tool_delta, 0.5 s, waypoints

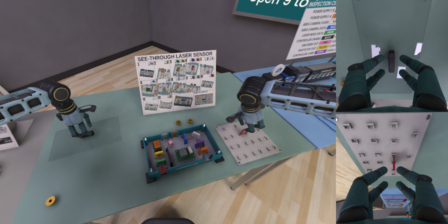R 349 454 349, 41 90 11, -26 0 96, 18, tips 19 -17 131, 19 18 131, -19 17 131, -19 -17 131. L -380 498 351, 0 100 0, 34 0 -94, 32, tips 18 24 131, 19 -24 131, -19 -24 131, -19 24 131. Base. Head 0 47. Camera 550, 0 73 68, 100 0 0

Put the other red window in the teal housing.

R480505529500499501499i500500500m500500500r500500500 L500500500500500500501i500500500m500500500r500500500 B500500500 E500500
